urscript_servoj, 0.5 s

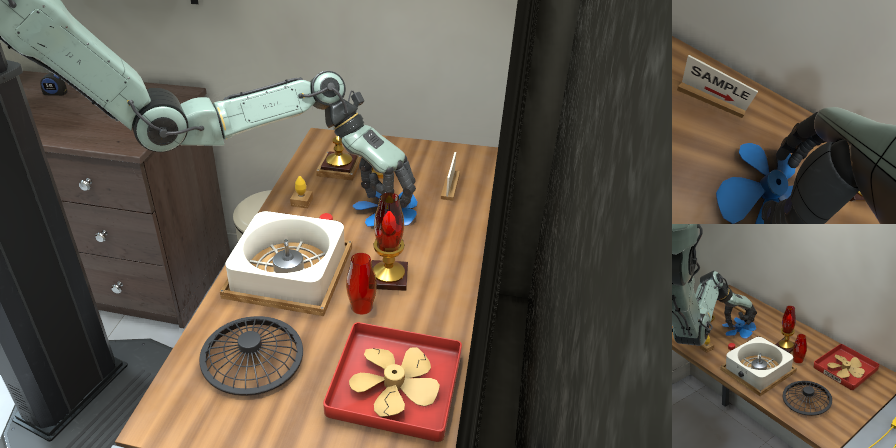R joints -50 28 66 -34 -73 60, 578 442 40, 5 -1 -100, 99 -10 5, 56, tips 19 19 148, 31 93 150, 8 95 149, -13 48 80. Torso joints 680. Base. Camera 1110 -682 897, -41 69 -60, 88 48 -4
servoj([-0.8787, 0.4892, 1.1600, -0.5954, -1.2704, 1.0447])
rq_move(132)
set_thumb([0.019, 0.019, 0.148])
set_index([0.031, 0.093, 0.150])
set_middle([0.008, 0.095, 0.149])
set_ring([-0.013, 0.048, 0.080])
set_torso([0.680])
set_base([0.000, 0.000, 0.0000])

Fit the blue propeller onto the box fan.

servoj([-0.8772, 0.4905, 1.1200, -0.6011, -1.2354, 1.0643])
rq_move(211)
set_thumb([0.020, 0.037, 0.148])
set_index([0.031, 0.073, 0.150])
set_middle([0.008, 0.073, 0.150])
set_ring([-0.013, 0.048, 0.079])
